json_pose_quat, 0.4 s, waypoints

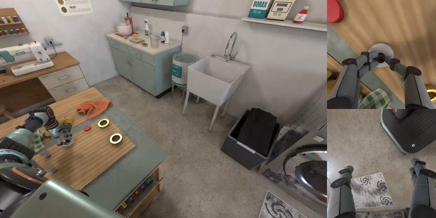R 51 -300 640, -18 -4 -98, 61 78 -15, 126, tips 0 -75 146, 12 74 147, -12 74 147. L 319 750 897, 0 0 -100, -86 -51 0, 13, tips 0 16 144, 12 -15 146, -12 -14 146. Base. Camera 128 32 1588, 67 26 -69, 37 -93 0
{"right": {"position": [0.051, -0.300, 0.640], "rotation": [0.077, -0.328, -0.940, 0.050], "gripper": 0.126, "thumb": [0.000, -0.075, 0.146], "index": [0.012, 0.074, 0.147], "middle": [-0.012, 0.074, 0.147]}, "left": {"position": [0.319, 0.750, 0.897], "rotation": [0.001, -0.868, 0.496, 0.001], "gripper": 0.013, "thumb": [0.000, 0.016, 0.144], "index": [0.012, -0.015, 0.146], "middle": [-0.012, -0.014, 0.146]}, "base": [0.000, 0.000, 0.000]}

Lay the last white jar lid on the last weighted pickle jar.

{"right": {"position": [0.051, -0.300, 0.639]}, "left": {"position": [0.321, 0.749, 0.906], "gripper": 0.000, "thumb": [0.000, 0.007, 0.141], "index": [0.012, -0.008, 0.144], "middle": [-0.012, -0.008, 0.144]}}
